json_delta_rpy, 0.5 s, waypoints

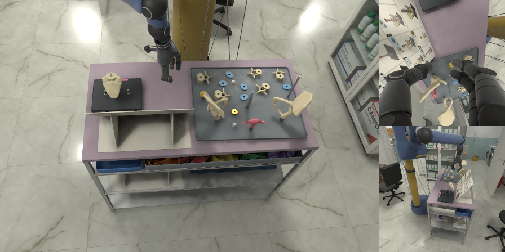R 384 -637 1135, 7 19 -98, -54 83 13, 42, tips 0 -32 177, 15 32 178, -15 32 179. Base. Camera 1033 -1204 2159, -34 38 -86, 66 75 6

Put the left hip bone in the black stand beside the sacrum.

{"arm": {"position": {"x": 136.8, "y": 64.7, "z": 17.2}, "rotation": {"roll": 7.3, "pitch": 11.6, "yaw": -12.8}, "grip": 0.28, "thumb": {"thumb_x": 0.0, "thumb_y": -0.4, "thumb_z": 0.1}, "index": {"index_x": 0.0, "index_y": -0.1, "index_z": 0.1}, "middle": {"middle_x": 0.0, "middle_y": 0.1, "middle_z": 0.1}}}
